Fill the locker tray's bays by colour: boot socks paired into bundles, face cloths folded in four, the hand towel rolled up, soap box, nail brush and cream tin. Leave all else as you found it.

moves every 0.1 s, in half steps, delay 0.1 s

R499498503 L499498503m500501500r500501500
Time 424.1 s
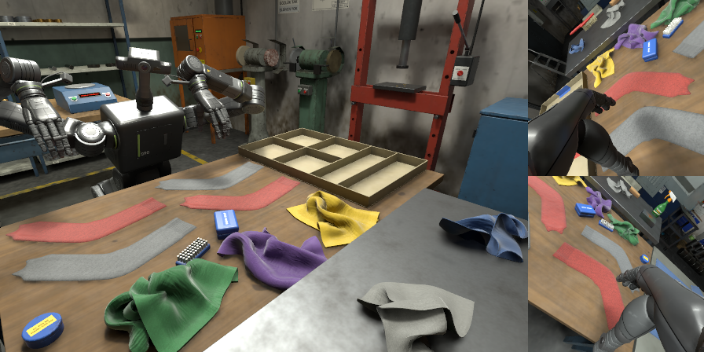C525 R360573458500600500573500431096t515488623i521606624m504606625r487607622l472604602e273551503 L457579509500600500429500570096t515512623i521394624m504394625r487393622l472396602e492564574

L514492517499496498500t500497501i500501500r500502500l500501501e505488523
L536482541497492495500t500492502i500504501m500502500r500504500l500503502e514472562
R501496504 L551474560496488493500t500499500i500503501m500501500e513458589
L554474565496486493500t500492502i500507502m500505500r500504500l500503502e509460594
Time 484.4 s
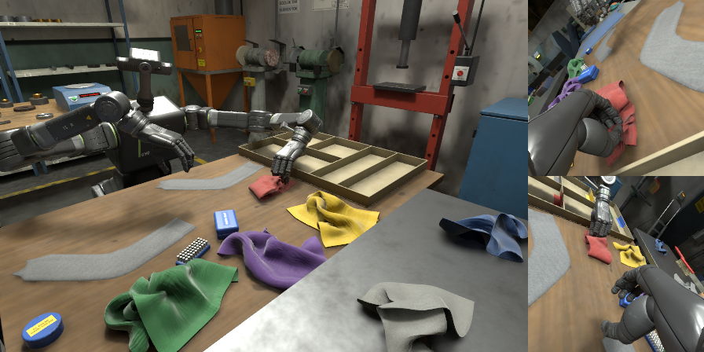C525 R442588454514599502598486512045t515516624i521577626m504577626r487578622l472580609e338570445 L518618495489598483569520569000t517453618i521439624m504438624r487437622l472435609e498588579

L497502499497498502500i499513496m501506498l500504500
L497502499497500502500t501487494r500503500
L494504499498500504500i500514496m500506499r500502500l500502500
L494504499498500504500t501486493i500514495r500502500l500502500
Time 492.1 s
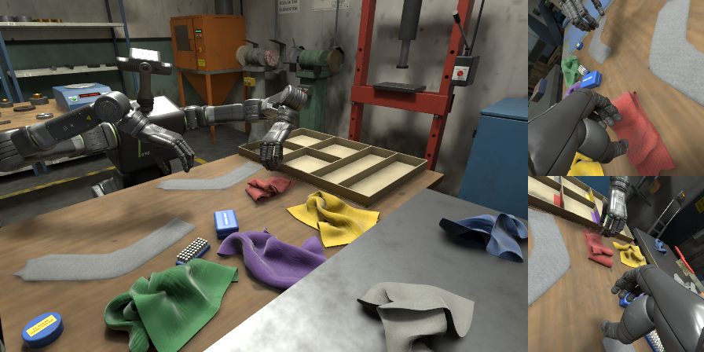C525 R442588454514599502598486512045t515516624i521577626m504577626r487578622l472580609e338570445 L511602487510599492572498569030t514475625i521431625m504431625r487430622l472428609e494575573

L522526526505496511500
L521534522505498511500
L519536521505498511500
L511526514
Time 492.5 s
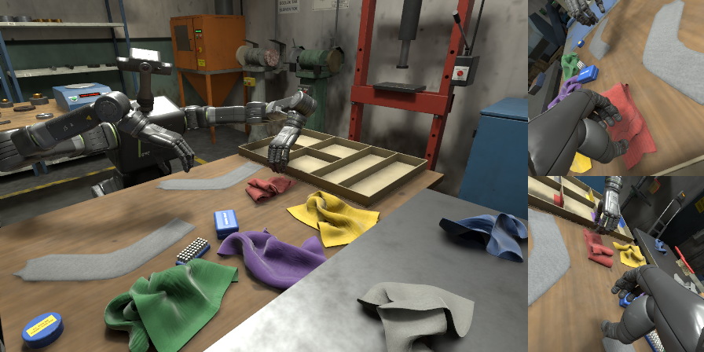C525 R442588454514599502598486512045t515516624i521577626m504577626r487578622l472580609e338570445 L517607494501600494571503571030t514475625i521431625m504431625r487430622l472428609e496579574

hold
hold
hold
L491480494499506496500t501502500i500498500m500499500r500499500l500499500
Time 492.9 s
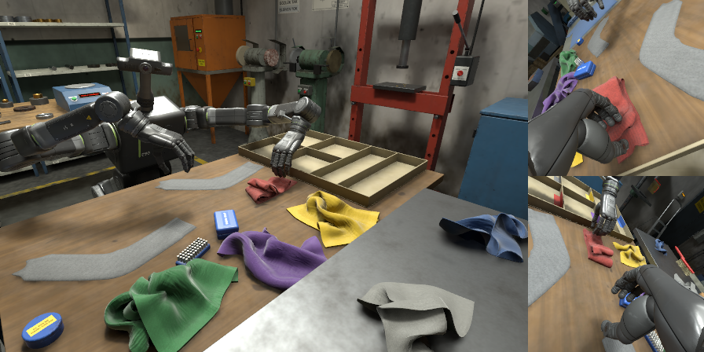C525 R442588454514599502598486512045t515516624i521577626m504577626r487578622l472580609e338570445 L519611496498600495570504571030t514475625i521431625m504431625r487430622l472428609e496581574

L483464485500510493500
L476458478499512491500t500507500i500493500m500493500r500493500l500493500
L473466477499512491500t500502500i500499500m500498500r500499500l500498500
L470476472501512490500t500506500i500495500m500494500r500494500l500494500
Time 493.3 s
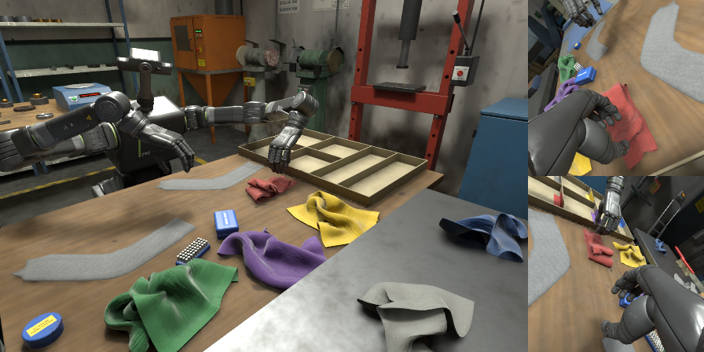C525 R442588454514599502598486512045t515516624i521577626m504577626r487578622l472580609e338570445 L517606493502600495574502567034t515478625i521428625m504429626r487428622l472426609e493577570

L468486469502512492500t500501500i500499500m500499500r500499500l501499500
L463494465502512492500t500507500i500493500m500493500r500493500l501493500
L462496463502512492500t500501500i500499500m500499500r500499500l500499500
L459498462502514492500t500506500i500494500m500494500r500494500l500494500
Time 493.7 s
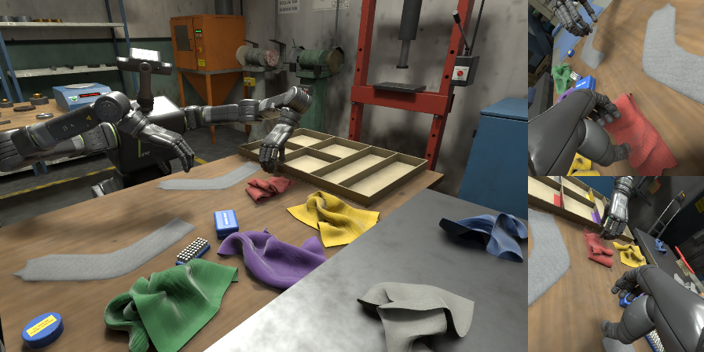C525 R442588454514599502598486512045t515516624i521577626m504577626r487578622l472580609e338570445 L510602485508600496580496560044t515482625i521424625m504424626r487423622l473421610e488574562

L459498462503514493500t500501500i500499500m500499500r500499500l500499500
L464502466503514493500t500507500i500493500m500493500r500493499l500494500
L467508471502512492500t500511500i500490500m500490500r500490499l500491499
L472518480499508496500t500516500i500485500m500485500r500485500l500487497
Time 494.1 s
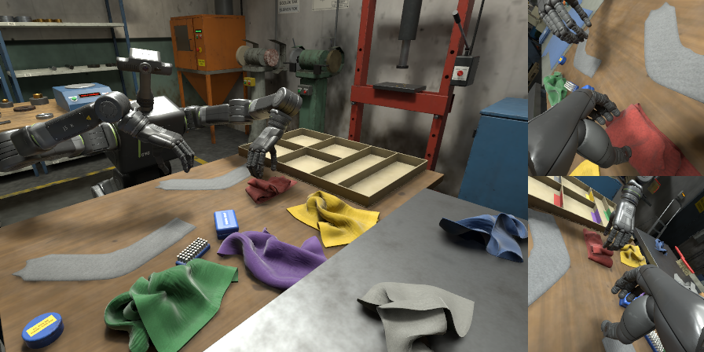C525 R442588454514599502598486512045t515516624i521577626m504577626r487578622l472580609e338570445 L503603477513599497585491552053t515487625i521419625m504419626r487419622l472416610e478571550

L481528489i500488500m500488500r500488500
L490534495l500495498
L493536500e514520507
L494534502l500498499e513516508
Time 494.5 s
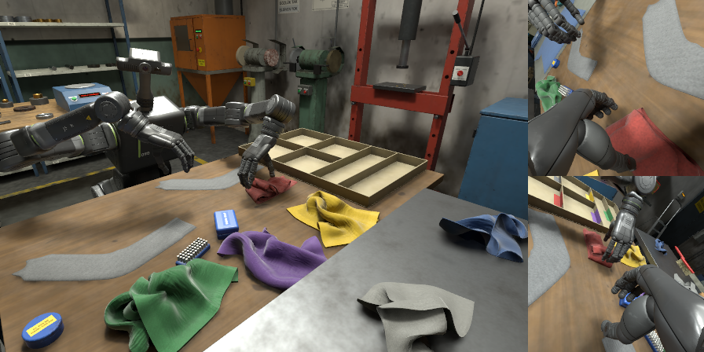C525 R442588454514599502598486512045t515516624i521577626m504577626r487578622l472580609e338570445 L499608473514599496587489549083t515502625i521404626m504404626r487404622l472404607e477574548

L495530503
L495530503
L498526504
hold
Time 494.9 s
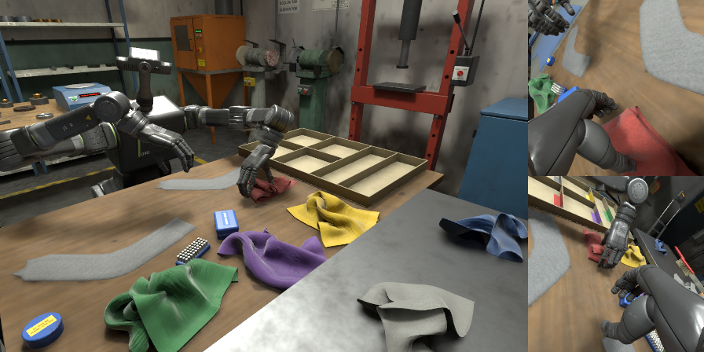C525 R442588454514599502598486512045t515516624i521577626m504577626r487578622l472580609e338570445 L498615472514599496587489549084t515503625i521404626m504404626r487403621l473404607e481577551

L498502504
hold
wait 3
L499498506
hold
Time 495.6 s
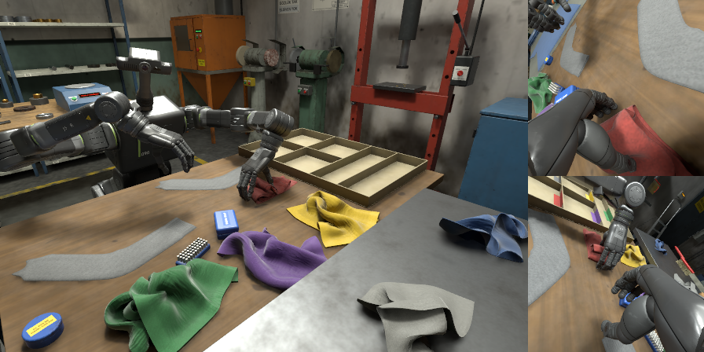C525 R442588454514599502598486512045t515516624i521577626m504577626r487578622l472580609e338570445 L498617472514599496587489549084t515503625i521404626m504404626r487403621l473404607e481579551

hold
L501498504
hold
hold
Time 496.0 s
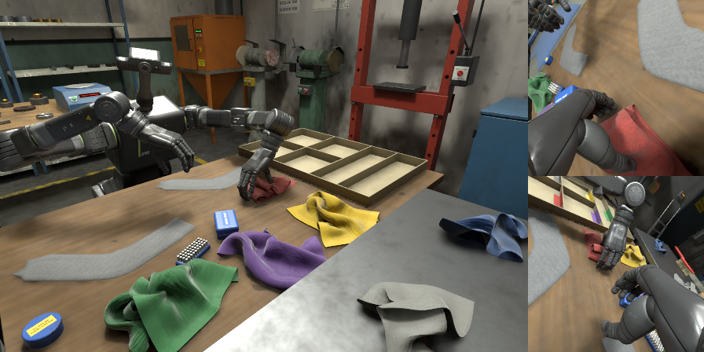C525 R442588454514599502598486512045t515516624i521577626m504577626r487578622l472580609e338570445 L498617472514599496587489549084t515503625i521404626m504404626r487403621l473404607e481579552

hold
L502500506502498499500t500497500i500505500m500504500r500505500l500503501
L503500508t500494500i500507500m500507500r500508500l500505502
L504502507502498499500t500490500i500511500m500510500r500505500l500506502
L505502508502498499500t500497500i500502500m500500499r500504500l499501500
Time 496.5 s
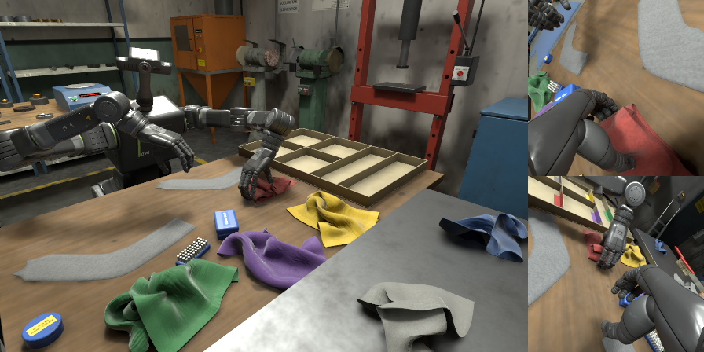C525 R442588454514599502598486512045t515516624i521577626m504577626r487578622l472580609e338570445 L499617473515599497586489549078t515500625i521407625m504407626r487407621l473409608e481579551

L507504507503496498500t501487500i500508500m500503499r500505500l499502500
L507504507t502475498i499515500m500506499r500507500l499501499
L505504508502498496500t502468495i499520499m500510499l499500499
L505504508502498496500t502472494i499520498m500512499r500507500l499503499
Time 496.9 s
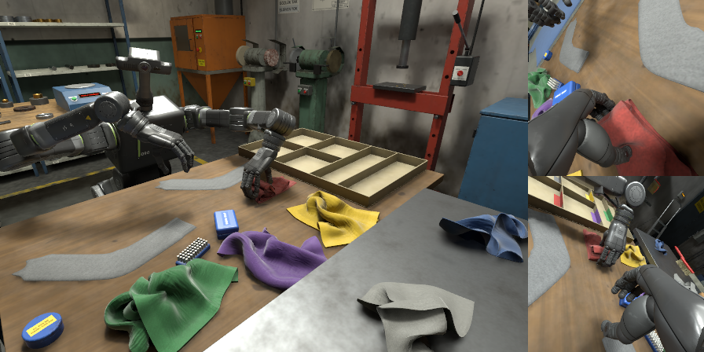C525 R442588454514599502598486512045t515516624i521577626m504577626r487578622l472580609e338570445 L500617473515599499585488551058t515486625i521413625m504413625r487414621l473416611e481578551

L504504507502496496500t501478493i500519497m500515499r500510500l499507498
L503502505503496498500t501485495i500515497m500514499r500514500l500512498
L502500506505498497500t501488496i500514498m501512499r500513500l500511499
L502500506t501488496i500513498m501509499r500511500l500509500
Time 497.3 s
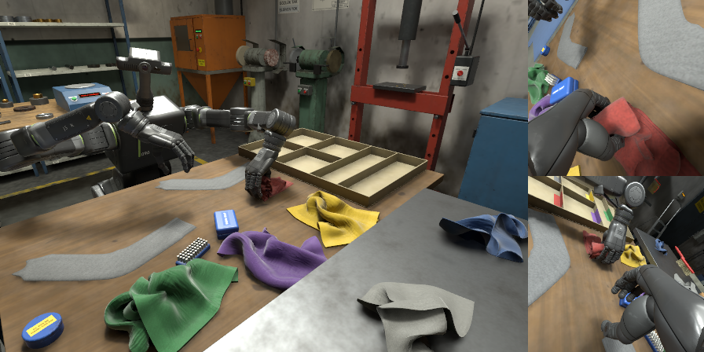C525 R442588454514599502598486512045t515516624i521577626m504577626r487578622l472580609e338570445 L501618474517599501584485553015t517461620i520433624m504429624r487425622l473424609e481578551

L503500508502498496500t501486495i500514497m500508499r500508500l500507500
L504500509502496496500t501484494i500515496m500507499r500506500l500506500
L505502508503496498500t501483493i500515495m500507498r500505500
L504502507503498498500t501481492i500516495m500507498r500505500l500504500
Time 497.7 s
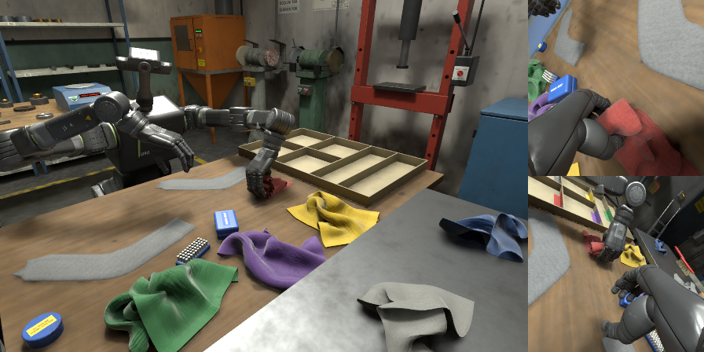C525 R442588454514599502598486512045t515516624i521577626m504577626r487578622l472580609e338570445 L502618475519598504582482554011t517462621i521436625m504436624r487436622l472435609e481578551

Lm500508498l500503500
Li499516495
Lt501480491i499517495r501503499l500502500
Lt501479491m501507498
Lm501508498r500503499l500502500
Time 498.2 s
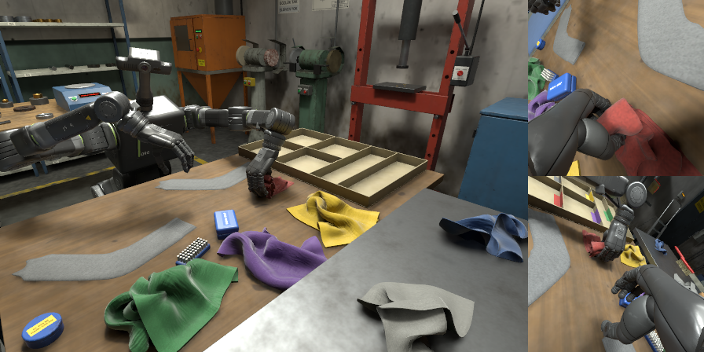C525 R442588454514599502598486512045t515516624i521577626m504577626r487578622l472580609e338570445 L503618475520598505582480554010t517462622i521437625m504438625r488440622l472440609e480577550

Lt501478490i499518494m500508497r500503500
Lm500508497r500503500l500502500
Lt501477490m500508497r500503500
hold
L500498507498498501500i500518494r500503499
L504474517495496503500m500508497l500501500
L507446526491496508500t501476490i500519494
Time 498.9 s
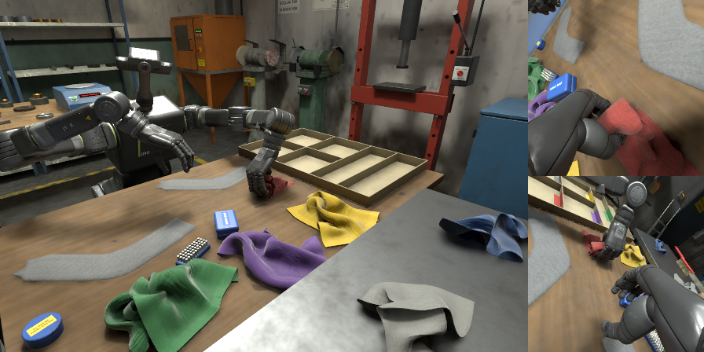C525 R442588454514599502598486512045t515516624i521577626m504577626r487578622l472580609e338570445 L503618475520598505582481554009t518462622i521437625m504439625r487442622l472442609e480577550

L508428531489494509500i499519493m501509496
L504428531488494510500t501475489r501503499l500501500
L502432529488494510500i498520493
L505434533489494509500e518478531
